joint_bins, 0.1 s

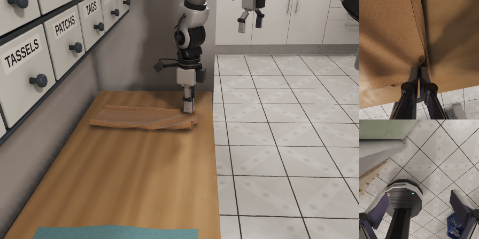R joints 117 0 68 0 -49 0, 679 -249 999, 0 0 -100, 0 -100 0, 96. L joints 115 -5 100 7 -14 25, 538 217 877, 1 1 -100, 46 -89 0, 2. Torso joints 749. Camera -99 808 1326, 66 -57 -49, -66 -75 -2

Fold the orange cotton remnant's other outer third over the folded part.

128 128 128 128 128 128 255 128 125 127 131 127 127 63 128
